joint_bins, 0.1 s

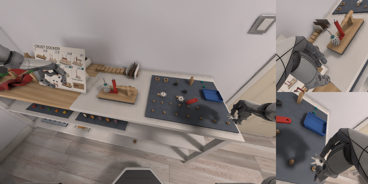R joints 94 121 -113 131 -124 49 -112, 397 -491 76, 0 0 -100, 91 -41 0, 13, tips 16 29 126, 18 70 129, 7 47 80, -11 44 71. L joints 117 107 -126 107 -55 44 145, 511 405 204, 0 0 -100, -78 62 0, 30, tips 15 -28 135, 26 -74 136, 7 -74 135, -11 -44 71. Torso joints 629. Base. Head 0 46. Camera 134 0 529, 70 0 -72, 0 -100 0

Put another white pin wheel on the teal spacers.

131 129 138 130 138 138 124 0 128 128 128 128 129 127 128 128 128 128 128 128 128 128 128 128 128 128 128 73 128 128 128 128 128 128 128 128 128 128 128 128 128 128 128 128 128 128
